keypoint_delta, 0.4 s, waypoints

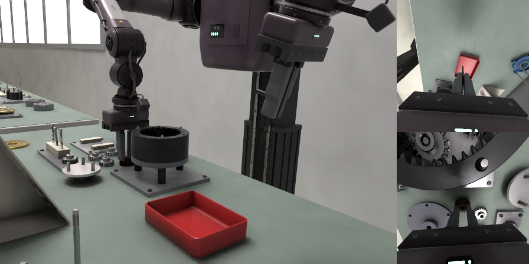R -178 267 878, -1 100 0, -73 0 -69, 16. L 107 70 483, -19 97 17, -66 0 -75, 5. Base. Camera 293, 1 22 98, 100 -4 0

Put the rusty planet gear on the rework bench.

R500500500511499511489499490 L500500500503500504497500497 B500500500
